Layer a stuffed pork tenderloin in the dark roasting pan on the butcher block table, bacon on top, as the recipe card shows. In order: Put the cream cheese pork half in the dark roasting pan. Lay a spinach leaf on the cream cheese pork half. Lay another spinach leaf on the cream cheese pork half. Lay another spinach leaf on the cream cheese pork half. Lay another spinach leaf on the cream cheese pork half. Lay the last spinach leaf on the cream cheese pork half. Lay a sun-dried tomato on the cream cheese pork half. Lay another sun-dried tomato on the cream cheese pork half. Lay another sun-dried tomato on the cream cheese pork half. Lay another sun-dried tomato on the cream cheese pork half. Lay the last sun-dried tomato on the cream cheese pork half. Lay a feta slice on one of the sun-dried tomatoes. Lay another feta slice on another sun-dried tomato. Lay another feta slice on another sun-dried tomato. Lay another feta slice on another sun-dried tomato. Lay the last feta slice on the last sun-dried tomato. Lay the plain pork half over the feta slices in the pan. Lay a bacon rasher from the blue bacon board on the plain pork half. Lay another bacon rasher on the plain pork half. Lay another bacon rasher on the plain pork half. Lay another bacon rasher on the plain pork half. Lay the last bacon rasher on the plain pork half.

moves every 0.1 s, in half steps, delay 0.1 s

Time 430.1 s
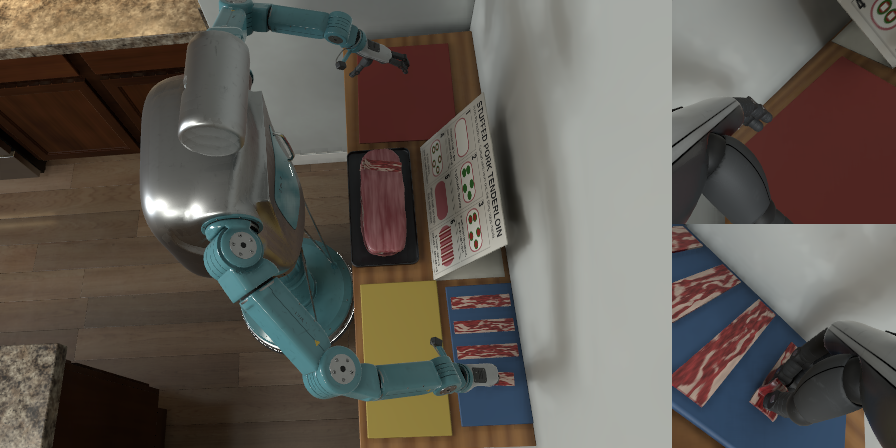C567 R552871293501600500600499504000t518542624i521556625m505551623e468783284 L496846510500600500400500496096t515533610i521375610m504373611e401791522

hold
R496496500
R496480500
R496456500
R490438500
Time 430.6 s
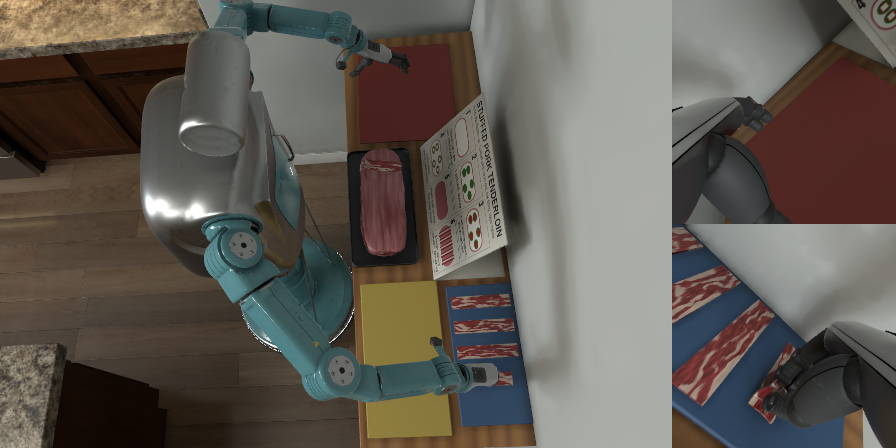C567 R551870293500600500600500504000t518541624i521555625m505551622e468782283 L496846510500600500400500496096t515533610i521375610m504373611e401791522

R474424500e467448455
R454416499
R444414497
R440418497
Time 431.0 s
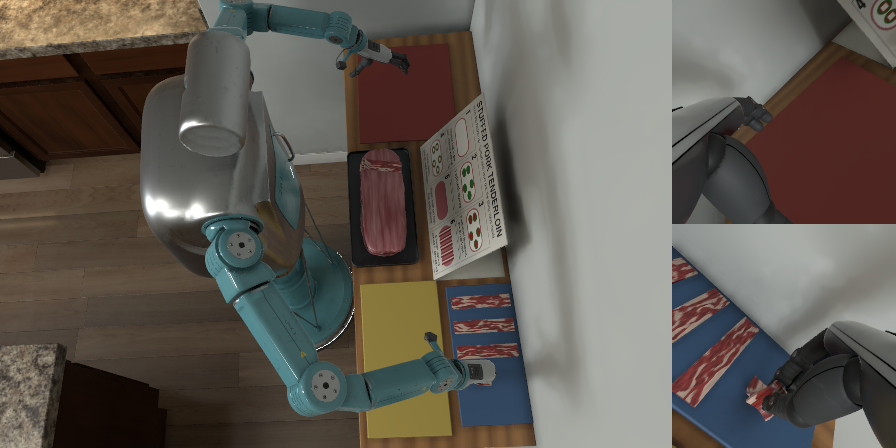C567 R545852292501600500600499504000t518540624i521555625m505551622e457769271 L496846510500600500400500496096t515533610i521375610m504373611e401791522

R446430499
R458444499
R476468500
hold
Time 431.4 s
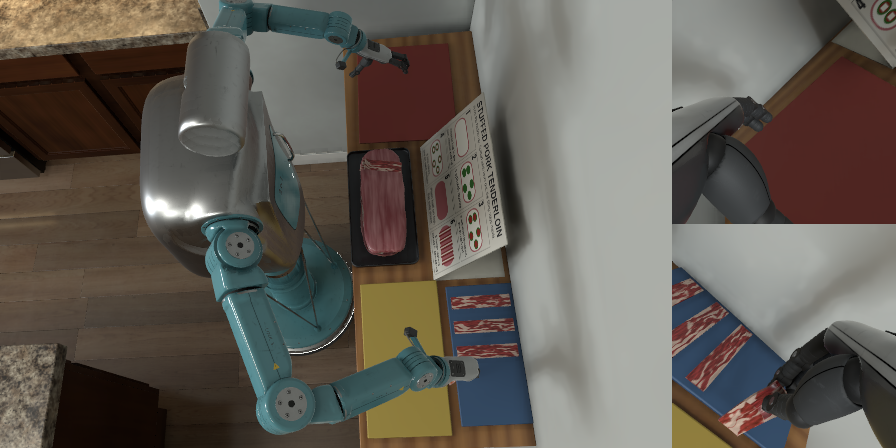C567 R534839292501600500600499504000t518540624i521555625m505551622e447762266 L496846510500600500400500496096t515533610i521375610m504373611e401791522

hold
R500500500
hold
hold
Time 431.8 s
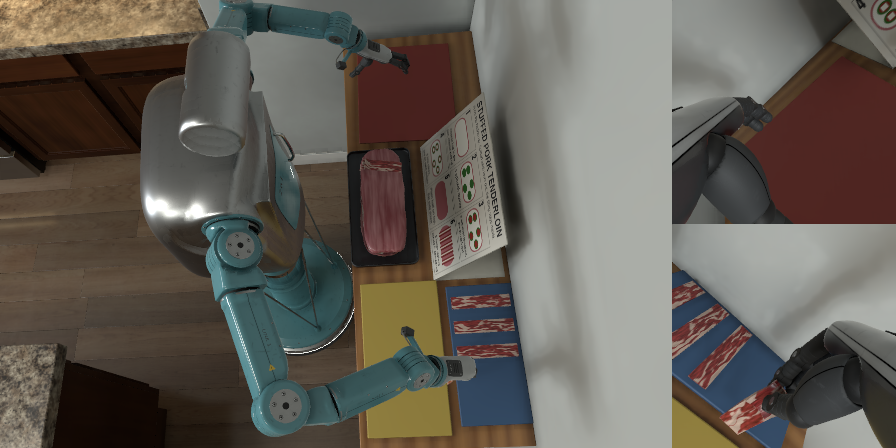C567 R534838292501600500600499504000t518540624i521555625m505551622e447762266 L496846510500600500400500496096t515533610i521375610m504373611e401791522

hold
hold
hold
hold
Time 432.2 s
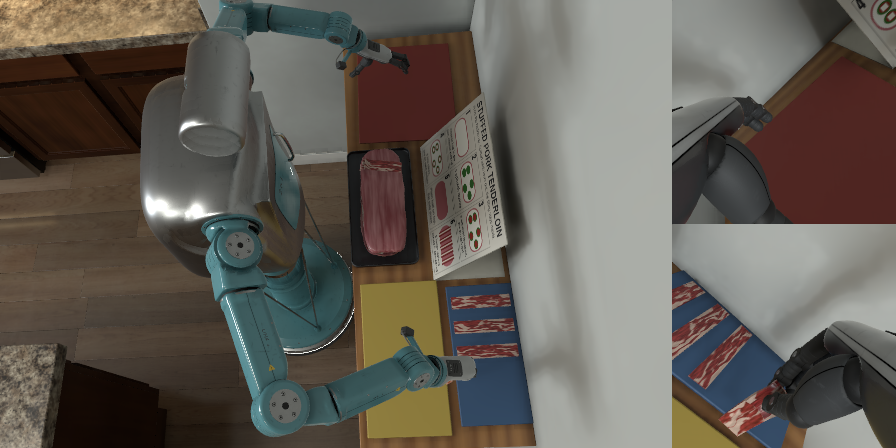C567 R534838292501600500600499504000t518540624i521555625m505551622e447762266 L496846510500600500400500496096t515533610i521375610m504373611e401791522

hold
hold
hold
hold
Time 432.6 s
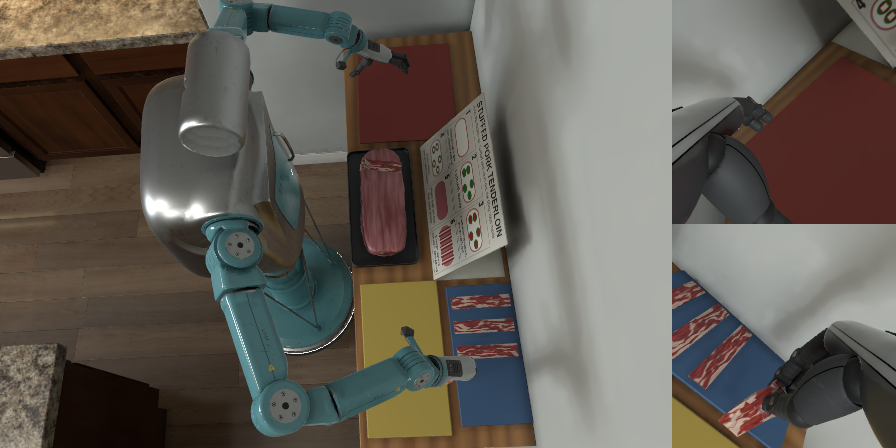C567 R534838292500600500600500504000t518540624i521555625m505551622e447762266 L496846510500600500400500496096t515533610i521375610m504373611e401791522

hold
hold
hold
hold
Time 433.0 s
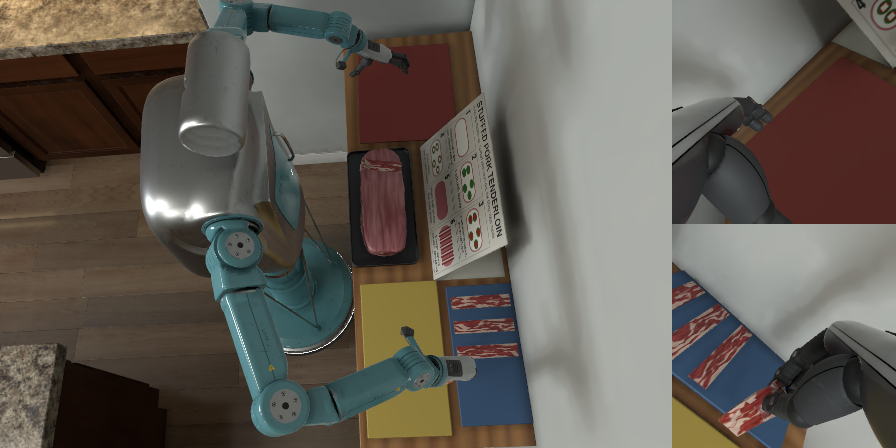C567 R534838292500600500600500504000t518540624i521555625m505551622e447762266 L496846510500600500400500496096t515533610i521375610m504373611e401791522

R496496526
R491492554
R489490576
R485490588
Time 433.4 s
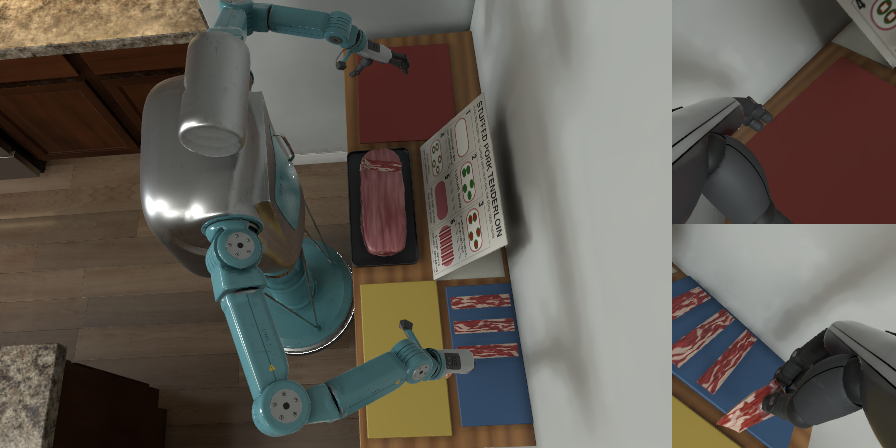C567 R533837299501600500600499504000t518540624i521555625m505551622e448763267 L496846510500600500400500496096t515533610i521375610m504373611e401791522

R482490598
R480490602500502502500
R480488606e544518523
R480488606e550518529
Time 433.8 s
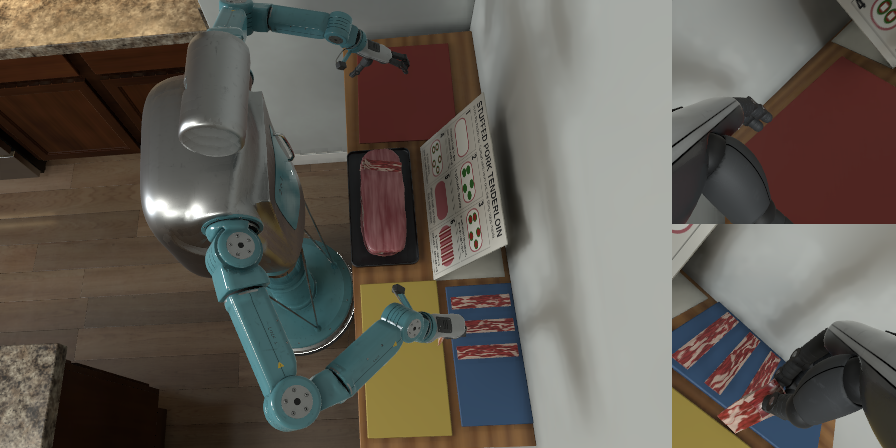C567 R529835320500600500600500503000t518540624i521555625m505551622e455767270 L496846510500600500400500496096t515533610i521375610m504373611e401791522

R480488606e553522535
R480488608
R482488608
R484490608
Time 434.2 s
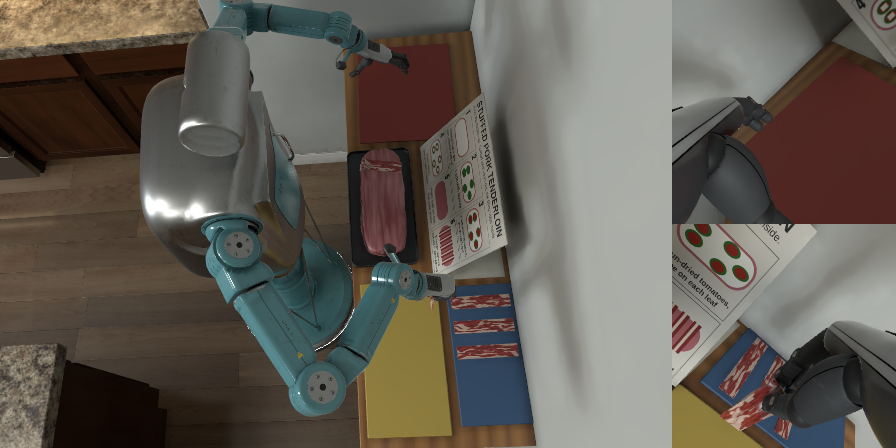C567 R525832343500600500600500503000t518540624i521555625m505551622e468772279 L496846510500600500400500496096t515533610i521375610m504373611e401791522

R484494606
R486496606e563526577
R488500608e561524585
R490502608e555524593
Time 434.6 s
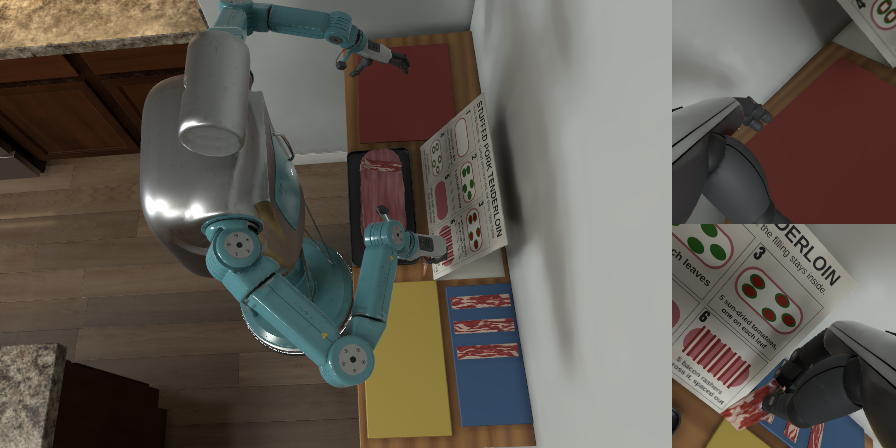C567 R522831365500600500600500503000t518540624i521555625m505551622e481779296 L496846510500600501400500496096t515533610i521375610m504373611e401791522

R490502608e547524597
R490500608e538522601
R488502608e532518605
R488504608e524514604
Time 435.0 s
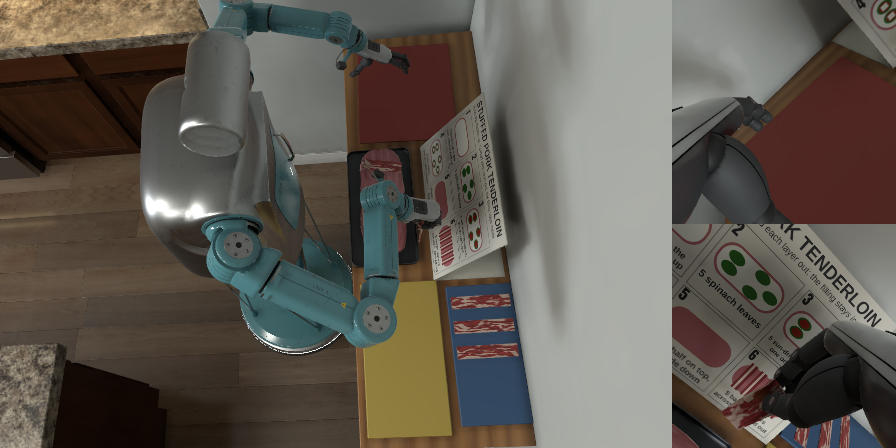C567 R520831389500600500600500503000t518540624i521555625m505551622e490783317 L496846510500600501400500496096t515533610i521375610m504373611e401791522

R488502608e516512606
R488500608502500498500e508508606
R488502602e500504600
R491502592e495500590
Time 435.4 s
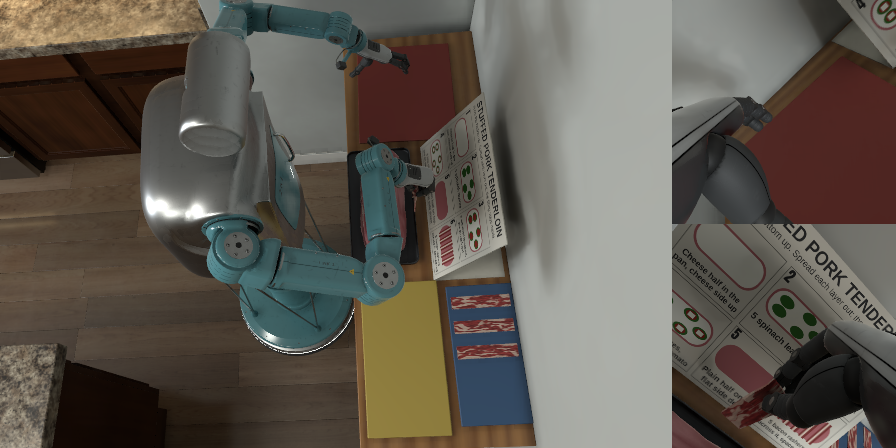C567 R517832412500600500600500503000t518540624i521555625m505551622e492785340 L496846510500600501400500496096t515533610i521375610m504373611e401791522

R493502576
R493500562
R495500548
R495502534
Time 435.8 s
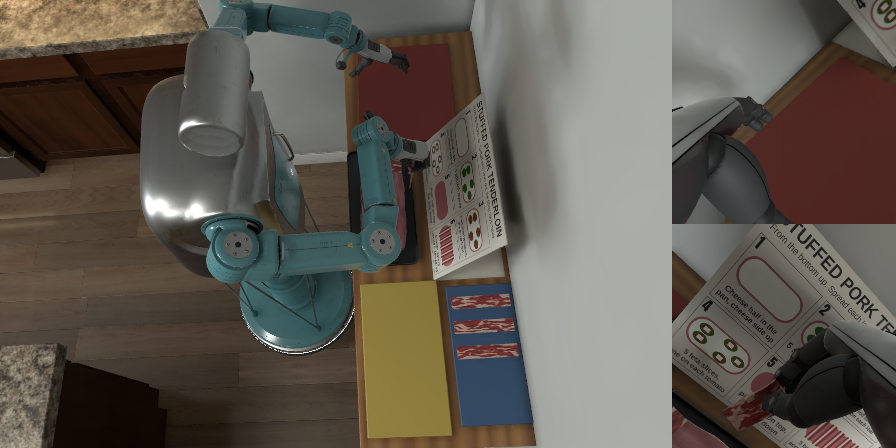C567 R516832427500600500600500503000t518540624i521555625m505551622e490785354 L496846510500600500400500496096t515533610i521375610m504373611e401791522

R492514518
R482528504
R470540498
R458548497
